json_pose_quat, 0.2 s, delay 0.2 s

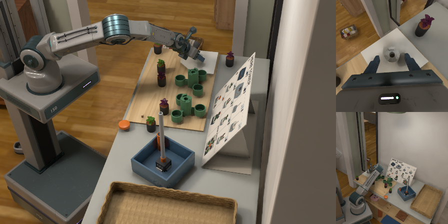R 441 592 61, 8 66 -75, 99 -13 0, 72. Camera 1448 -886 1399, -45 56 -69, 80 60 -3
{"arm": {"position": [0.441, 0.592, 0.061], "rotation": [0.236, -0.702, -0.618, -0.264], "gripper": 0.072}}

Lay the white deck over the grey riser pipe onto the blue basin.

{"arm": {"position": [0.444, 0.609, 0.040], "rotation": [0.235, -0.704, -0.616, -0.266]}}
